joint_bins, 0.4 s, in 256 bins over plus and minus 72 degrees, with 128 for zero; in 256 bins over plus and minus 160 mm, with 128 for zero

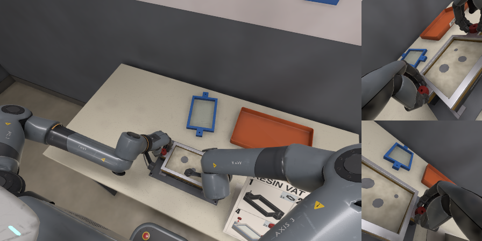R joints 110 57 -132 127 -141 53 -56, 441 -171 941, 0 -1 -100, 99 -14 0, 17, tips 17 29 123, 25 61 124, 6 64 124, -14 43 56. L joints 48 62 -85 133 14 -64 82, 444 62 942, 0 -1 -100, -95 32 0, 17, tips 17 -30 123, 25 -63 124, 6 -64 124, -14 -42 56. Torso joints 747. Base. Camera 156 -164 1699, 50 24 -83, 39 -92 -3

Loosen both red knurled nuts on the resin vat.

127 134 128 130 122 122 120 4 128 128 128 128 128 128 128 128 128 128 128 128 127 124 129 128 127 119 136 6 128 128 128 128 128 128 128 128 128 128 128 128 128 128 128 128
